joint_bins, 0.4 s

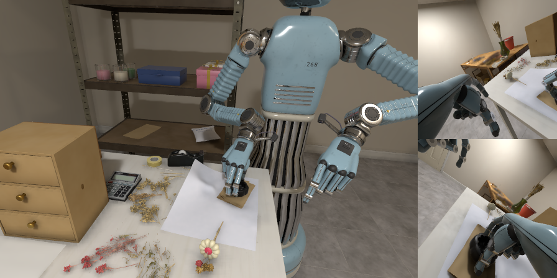R joints -4 30 -30 125 -19 -75 60, 411 -192 28, 0 0 -100, 95 -31 0, 66, tips 17 39 127, 26 122 128, 7 122 128, -10 65 57, -22 62 51. L joints 53 53 -69 113 24 -41 72, 518 1 127, -8 -25 -97, -90 43 -4, 48, tips 16 -39 127, 16 -138 128, 7 -69 81, -9 -62 72, -21 -61 62. Torso joints 411. Camera 1050 -206 493, -90 -12 -42, -15 99 3

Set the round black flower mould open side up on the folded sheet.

128 128 128 127 128 129 128 122 128 128 128 128 128 128 128 128 128 128 128 128 128 128 128 128 128 128 128 128 128 128 112 128 128 128 128 128 128 128 128 128 128 128 128 128 128 128 128
